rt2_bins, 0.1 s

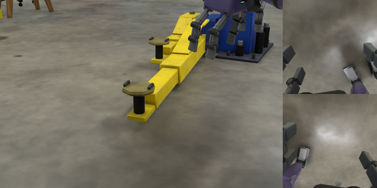R 412 -262 437, 0 0 -100, 0 -100 0, 128. L 430 105 446, 18 -6 -98, -24 -97 1, 128. Camera 158 979 681, 46 -80 -37, -87 -49 -2

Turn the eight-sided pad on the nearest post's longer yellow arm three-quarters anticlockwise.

0 128 128 122 128 128 128 0 128 128 121 128 128 128 0
